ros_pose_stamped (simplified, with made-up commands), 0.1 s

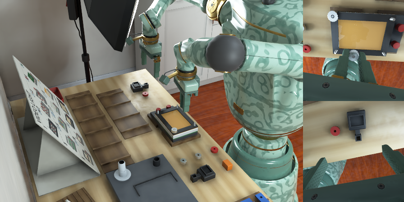R 343 -366 103, 1 -1 -100, 3 -100 1, 108. L 350 -57 108, 0 2 -100, -15 -99 -1, 18. Base. Camera 869 811 825, -34 -75 -57, -91 42 -1
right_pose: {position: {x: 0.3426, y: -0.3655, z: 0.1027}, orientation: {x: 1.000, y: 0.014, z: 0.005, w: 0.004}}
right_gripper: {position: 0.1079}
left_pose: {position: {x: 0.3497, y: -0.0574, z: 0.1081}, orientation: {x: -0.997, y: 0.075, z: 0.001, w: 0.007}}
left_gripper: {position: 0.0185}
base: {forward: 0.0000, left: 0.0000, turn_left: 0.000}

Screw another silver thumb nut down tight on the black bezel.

right_pose: {position: {x: 0.3426, y: -0.3654, z: 0.1028}, orientation: {x: 1.000, y: 0.014, z: 0.005, w: 0.003}}
left_pose: {position: {x: 0.3406, y: -0.1025, z: 0.1069}, orientation: {x: -0.997, y: -0.075, z: -0.002, w: 0.003}}
left_gripper: {position: 0.0105}
